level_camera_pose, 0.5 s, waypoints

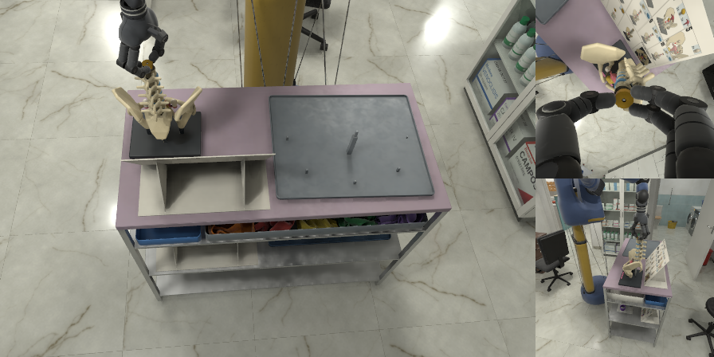R -273 908 881, 0 100 0, -56 0 -83, 20, tips 0 -25 159, 15 18 160, -15 17 161. Base. Camera 2159, 5 86 51, 100 -6 0
R432727470500600500444500417020t500500500i500500500m500500500 B500500500

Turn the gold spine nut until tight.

R432727470500600500444500417029t500494500i500504500m500505500
